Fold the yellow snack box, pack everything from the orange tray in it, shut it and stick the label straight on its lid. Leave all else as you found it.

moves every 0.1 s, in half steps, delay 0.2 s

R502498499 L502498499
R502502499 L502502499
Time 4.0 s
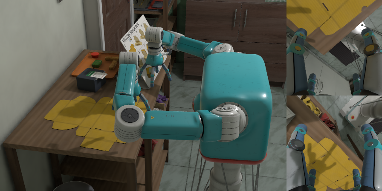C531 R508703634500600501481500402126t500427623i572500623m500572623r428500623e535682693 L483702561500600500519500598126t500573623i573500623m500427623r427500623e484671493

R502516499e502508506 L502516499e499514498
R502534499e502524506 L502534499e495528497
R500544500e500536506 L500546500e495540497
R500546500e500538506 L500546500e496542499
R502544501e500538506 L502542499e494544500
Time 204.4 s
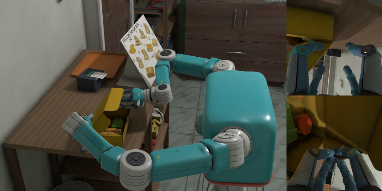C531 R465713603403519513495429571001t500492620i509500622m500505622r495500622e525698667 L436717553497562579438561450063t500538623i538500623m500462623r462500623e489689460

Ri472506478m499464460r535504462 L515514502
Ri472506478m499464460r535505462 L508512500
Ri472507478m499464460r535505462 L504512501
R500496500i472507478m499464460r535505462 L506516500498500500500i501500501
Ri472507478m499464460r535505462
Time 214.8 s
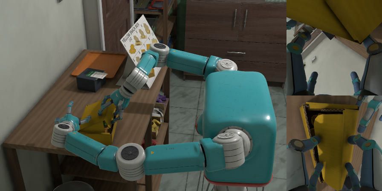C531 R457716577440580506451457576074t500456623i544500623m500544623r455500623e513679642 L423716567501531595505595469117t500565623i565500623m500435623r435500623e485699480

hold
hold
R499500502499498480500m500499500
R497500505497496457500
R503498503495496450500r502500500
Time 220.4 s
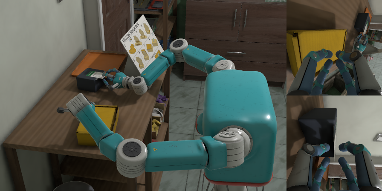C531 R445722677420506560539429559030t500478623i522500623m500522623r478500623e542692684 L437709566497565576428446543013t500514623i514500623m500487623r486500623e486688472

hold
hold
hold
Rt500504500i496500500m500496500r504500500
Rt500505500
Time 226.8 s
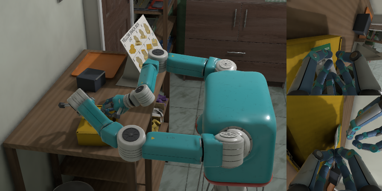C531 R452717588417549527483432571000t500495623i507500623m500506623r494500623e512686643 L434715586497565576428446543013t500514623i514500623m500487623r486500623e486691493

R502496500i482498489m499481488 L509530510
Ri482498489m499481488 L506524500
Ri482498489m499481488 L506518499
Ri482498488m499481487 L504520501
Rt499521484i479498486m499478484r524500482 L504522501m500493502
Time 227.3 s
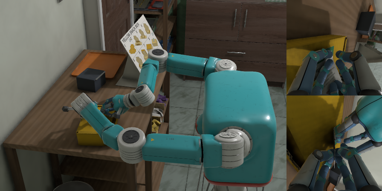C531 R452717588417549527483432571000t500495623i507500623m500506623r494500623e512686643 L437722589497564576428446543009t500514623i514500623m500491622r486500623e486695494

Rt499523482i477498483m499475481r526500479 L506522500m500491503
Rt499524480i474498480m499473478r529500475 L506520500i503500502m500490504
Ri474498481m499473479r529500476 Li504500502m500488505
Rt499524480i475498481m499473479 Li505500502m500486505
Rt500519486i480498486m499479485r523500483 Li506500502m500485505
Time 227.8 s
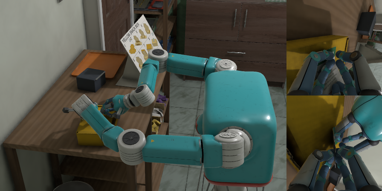C531 R452718588417549527483432571000t500495622i506500623m500506623r494500623e512686643 L436723589497564577428445543007t500514623i510500622m500493620r486500623e486695494

Rt500507496i493499496m500492496r508500495 Li507500503m500484506
Rt500499500i501500500m500501500r499500500 Li508500503m500483506
Rt500498500i502500500m500502500r498500500 Lm500482505
Rt500497500i503500500m500503500r497500500 Li509500503m500481505
Rt500496500i503500499m500503499r495500500 Li510500503m500480505
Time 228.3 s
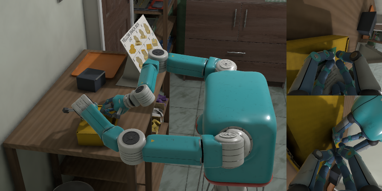C531 R452717587417549527483432571001t500494623i508500623m500508623r493500623e512686643 L437723589497564576428446543008t500514623i510500622m500492622r486500623e486695494

Rt500493500i505500499m500505499r494500500 Li511500504m500479506
Rt500492501i504500500m500505500r494500501 Lm500479506
Rt500492501 Li512500504m500478506
Rt500492502i501500501m500501500r494500502 Li512500504
Rr493500502 Li513500504m500478505
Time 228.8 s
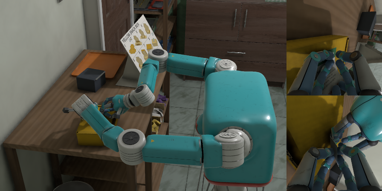C531 R452717588417549527483432571011t500490621i513500622m500514623r492500621e512686643 L437723589497564577428445543011t500514623i511500622m500489622r486500623e486695494

R506496499t500493503m500499500r492500503
R508496500t500501500i496500498m500497498r502500499 Li514500504
R511498501t500507497i491500496m500492496r509500496 Lm500479506
R516498500t500510496i490500495m500490495r512500494 Li514500505
R522494498t500501500i501500500m500501501r501500500e500494502
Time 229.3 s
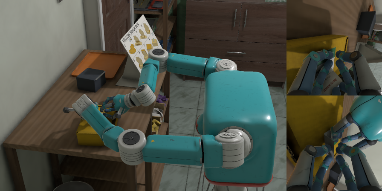C531 R453717588417549527483432571015t500484623i512500622m500512622r487500623e512686643 L437723590497564577428445543013t500514623i512500622m500487622r486500623e486695494

R528490497t500502500i498500499m500497499r503500499e501490504
R534482497t500497502i506500503m500505503r494500503e502486500 Li514500505
R535476499 Li515500505
R523484500
R508496500r497500501 Lm500480506
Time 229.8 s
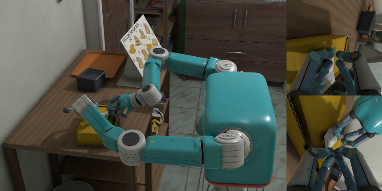C531 R462713587417549527483432571011t500488622i511500622m500512622r489500622e513683644 L437723590497564577428445543014t500514623i513500623m500486623r486500623e486695494

hold
Li515500504
R498498500
Li516500505
R496498501
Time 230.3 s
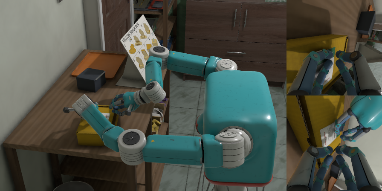C531 R463713587417549527483432571013t500487623i513500623m500513623r486500623e513683644 L437723590497564577428445543014t500514623i513500623m500486623r486500623e486695494

R496498501
hold
Lm500480507
Li516500505
Li516500505m500480506
R509492518499494496500
R528480553498484490500
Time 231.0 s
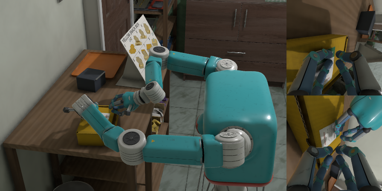C531 R462713587417549527483432571013t500487623i513500623m500513623r486500623e513683644 L437723589497564577428445543014t500514623i513500623m500486624r486500623e486695494

R535470578498476486500 L506520500m500480505
R527466588500470484500e579472620 L515516500i516500504
R512462588502466483500e591468613 L529514499i516500504
R503458590504464484500e601472602 L542516495i514500504m500482504
R499456591504464484500e603474585 L548516496m500483504
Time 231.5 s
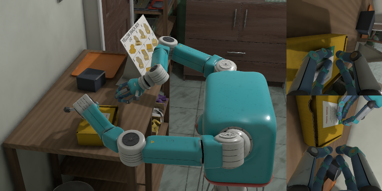C531 R469707606420559508459435564013t500487623i513500623m500513623r486500623e529677671 L439722589496564577428445542016t500514623i516500624m500484625r486500623e485695491

R498458589504464483500 L548518496i510500503m500486503
R497466569503472489500 L549518498i509500503m500488503
R498482533501486496500 L549518498i507500502m500489502
L540518496i506500502m500490502
L524518496m500492502
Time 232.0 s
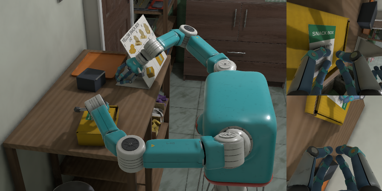C531 R469699624427568490437439548013t500487623i513500623m500513623r486500623e550673686 L451722589496564577428444542019t500514623i519500625m500481626r486500623e485694483

L512518499i505500502m500492502
Lm500493502
Li505500503m500493502
Li505500503m500493502
Li505500502m500494502
Li505500502
L504514501m500494502
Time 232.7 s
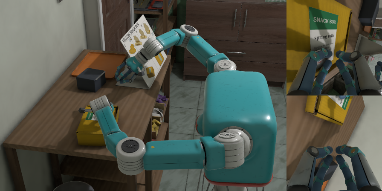C531 R468699624427568490437439548013t500487623i513500623m500513623r486500623e550673686 L453723588497564577428445542016t500514623i514500624m500484624r486500623e485694481

R502496501 Lm500494502
hold
R502496501 Lm500495502
Li505500502
hold
Rt500496500i505500500m500504500r496500500 L504510501t500504500i510500502m500491502r496500501
Rt500487500i513500500m500513500r487500500 L502492500t500513500i520500501m500481501r487500501
Rt500486500i515500500m500515500r486500500 L500470494t500514500i525500500m500476500r486500500
Ri511500500r489500500 L495450474i524500499m500478499
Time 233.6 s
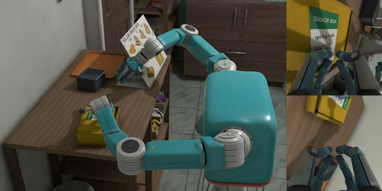C531 R469699624427568490437440548022t500482623i518500623m500517623r482500623e550673687 L454723588498564577428446543024t500519623i517500623m500481624r482500623e485694482

Rt500495500m500506500 L494438454i510500499m500495499
L491438432i497500500m500505500r497500500
L490444420i492500500m500508500
L492452411
L496462406i496500500
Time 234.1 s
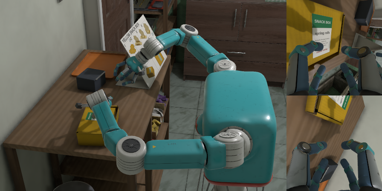C531 R469698624427568490437439548044t500471623i528500623m500528623r472500623e550673687 L451710577497564576428446543048t500528623i535500623m500467624r472500623e486687471

L502472402
L504478402
L503480400i499500500m500501500
L503482408
L503488441
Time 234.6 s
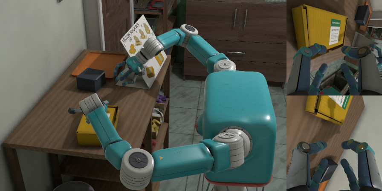C531 R469698624427568490437440548044t500471623i528500623m500529623r471500623e550673687 L450701548497564577427446543044t500528623i529500623m500471623r471500623e493686450

hold
hold
hold
L502496500500500502500
hold
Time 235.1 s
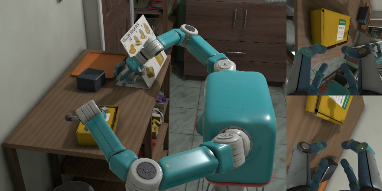C531 R469699624427568490437440548044t500471623i528500623m500529623r471500623e550673687 L451700541498564576427446543044t500528623i529500623m500471623r471500623e495686445

R502496500
R504496499
hold
hold
hold
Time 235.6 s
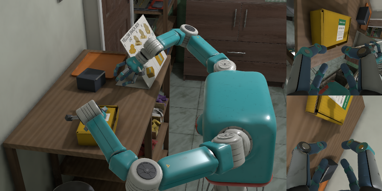C531 R469698624427568490437440548044t500471623i528500623m500529623r471500623e550673687 L451700541497564577428446543044t500528623i529500623m500471623r471500623e495686445

hold
hold
hold
hold
hold
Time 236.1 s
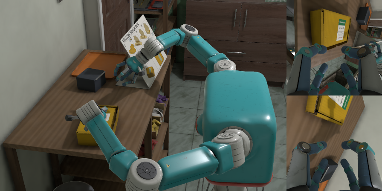C531 R469698624427568490437440548044t500471623i528500623m500529623r471500623e550673687 L451700541497564577428446543044t500528623i529500623m500471623r471500623e495686445

hold
hold
hold
hold
hold
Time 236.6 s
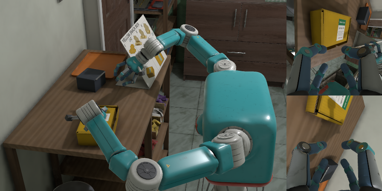C531 R469698624427568490437440548044t500471623i528500623m500529623r471500623e550673687 L451700541497564577428446543044t500528623i529500623m500471623r471500623e495686445

done
